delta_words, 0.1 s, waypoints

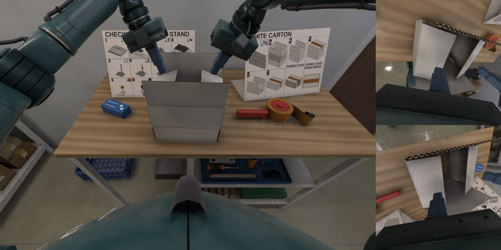R 82 241 445, -37 91 18, -93 -38 -1, 0. L -80 241 449, 37 91 -18, 93 -37 0, 0. Base. Head 0 48. Camera 1353, 0 74 67, 100 0 0

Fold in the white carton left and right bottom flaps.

R right 0 open 1 L right 0 open 1 B500500501 E501497
